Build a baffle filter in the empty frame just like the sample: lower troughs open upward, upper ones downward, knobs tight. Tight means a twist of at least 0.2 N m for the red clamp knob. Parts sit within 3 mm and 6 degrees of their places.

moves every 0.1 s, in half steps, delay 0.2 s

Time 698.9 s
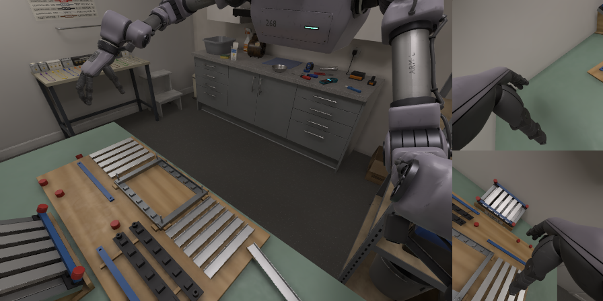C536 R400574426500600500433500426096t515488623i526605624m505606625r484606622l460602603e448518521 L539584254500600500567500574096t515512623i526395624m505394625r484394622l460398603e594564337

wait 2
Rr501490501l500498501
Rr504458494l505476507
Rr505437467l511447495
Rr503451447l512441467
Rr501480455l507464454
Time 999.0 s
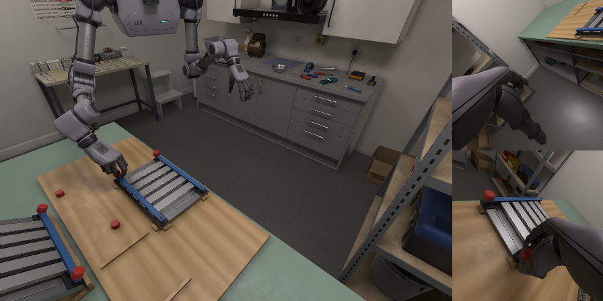C536 R398642406498600499599501485032t515523624i523570626m505570625r489540566l473538559e346587484 L516605509500600500445500583096t515512623i526395624m505394625r484394622l460398603e453596578

R500498496502386500500
R502498498502390500500
R502496500502416500500
R502496500502442502500
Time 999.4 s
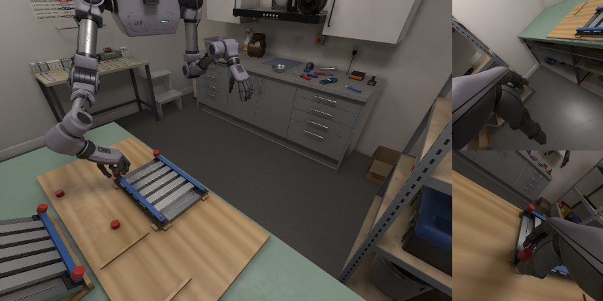C536 R398642405500600498578501563032t515523624i523570626m505570625r489540566l473538559e362577465 L516605509500600500445500583096t515512623i526395624m505394625r484394622l460398603e452596578

R498498500502454504500
R500498498500456502500
R502496500500466502500
R500496502500482502500
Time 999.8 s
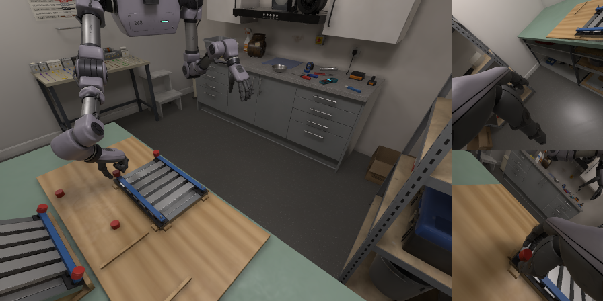C536 R398642405501600499539501592032t515523624i523570626m505570625r489540566l473538559e381561453 L516605509500600500445500583096t515512623i526395624m505394625r484394622l460398603e452596578

Re512480488
hold
hold
R500500500
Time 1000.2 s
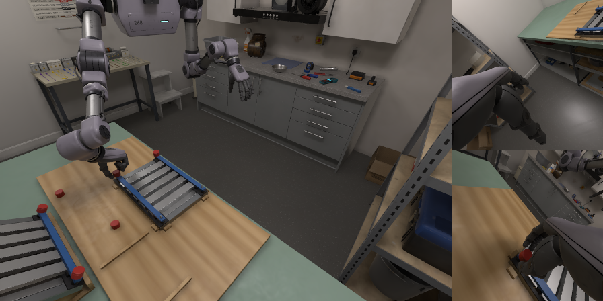C536 R398641405500600499532501595032t515523624i523570626m505570625r489540566l473538559e384557450 L516605509500600500445500583096t515512623i526395624m505394625r484394622l460398603e452596578

R500500500500502500500t500503500i500496500m500497500e496508502
R500500498500508500500t500505500i499494500m500495500e486522510
R500500500500524500500i499494500m500495500e466550524
R500502502500546500500t500504500i499494500m500495500
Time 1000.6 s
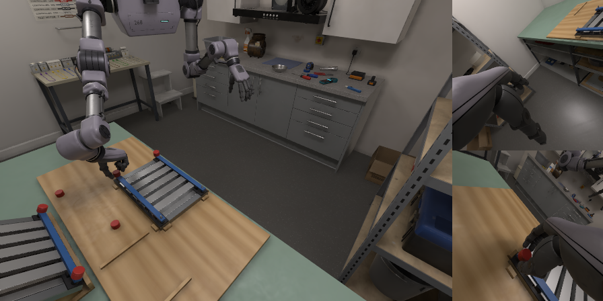C536 R398641405500600499534501594026t515526624i522567626m505568625r489540566l473538559e384558451 L516605509500600500445500583096t515512623i526395624m505394625r484394622l460398603e452596578

R498502502500562500500t500501500i500499500m500495500
R498502500500576498500t501499500m500495500
R498500500500592498500t501502499i500496499m500499499
R498500502500604498500t501508498i499493498m500497498r500500499l500500499
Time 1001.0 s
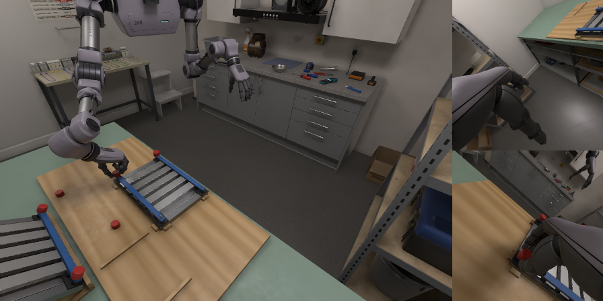C536 R398641405499600499571501570022t514527624i522564626m505563626r489540566l473538559e369572461 L516605509500600500445500583096t515512623i526395624m505394625r484394622l460398603e453596578

R498500502498608496500t501514497i499491498m500494497r500500497l500500497
R500500500498610496500t502515497i499492498m500492497
R500500500498614498500m500491497r500500497l500500498
R500500500498614498500t502513496r500500497l500500498
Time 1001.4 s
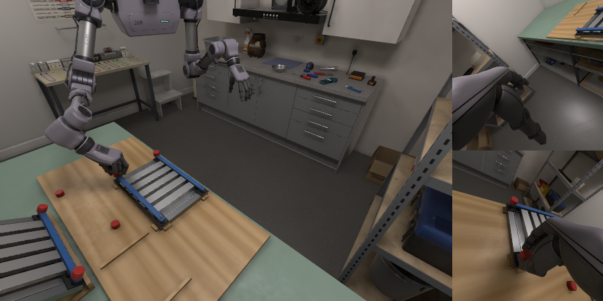C536 R398641405499600500600501499019t514529624i522562626m505564625r489540563l473538557e349584478 L516605509500600500445500583096t515512623i526395624m505394625r484394622l460398603e453596578

R500500500498610498500i499492497l500500498
R500500500498612498500m500491496r500500497l500500498
R500500500496612500500
R500500500498612502500t503512497r500501497l500501498
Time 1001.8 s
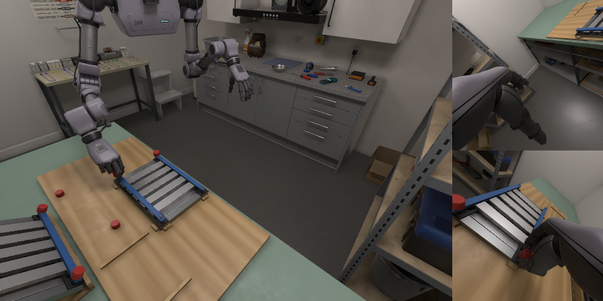C536 R399641405500600501573501432018t514530624i522562626m505564626r489540561l473538554e347590492 L516605509500600500445500583096t515512623i526395624m505394625r484394622l460398603e453596578

R500500500498614502500
R500500500498612502500
R500500502500610502500r500501499l500501498
R500500502500612502500
